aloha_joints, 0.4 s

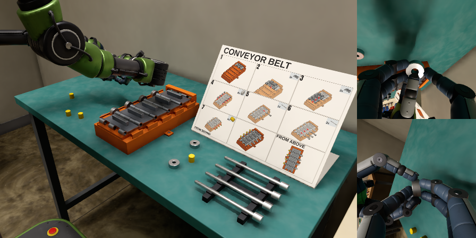R joints 3 9 59 89 -102 43, 487 -19 962, 16 83 -53, 42 -54 -73, 9, tips 0 -13 144, 12 13 146, -12 13 146. L joints -27 -14 99 -33 -22 -110, 486 -1 963, 39 -47 -79, 92 20 33, 23, tips 0 20 144, 12 -21 146, -12 -20 146. Torso joints 812. Base. Camera -155 -908 1379, 65 58 -50, 66 -75 0
[-0.477, -0.244, 1.733, -0.571, -0.385, -1.923, 0.18, 0.000, 0.020, 0.144, 0.012, -0.021, 0.146, -0.012, -0.020, 0.146, 0.055, 0.158, 1.037, 1.550, -1.787, 0.743, 0.07, 0.000, -0.013, 0.144, 0.012, 0.013, 0.146, -0.012, 0.013, 0.146, 0.812, 0.000, 0.000, 0.000]

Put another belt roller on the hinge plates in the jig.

[-0.474, -0.247, 1.738, -0.565, -0.385, -1.931, 0.24, 0.000, 0.024, 0.145, 0.012, -0.025, 0.147, -0.012, -0.024, 0.146, 0.056, 0.158, 1.038, 1.550, -1.788, 0.743, 0.00, 0.000, -0.003, 0.140, 0.012, 0.004, 0.142, -0.012, 0.005, 0.143, 0.813, 0.000, 0.000, 0.000]
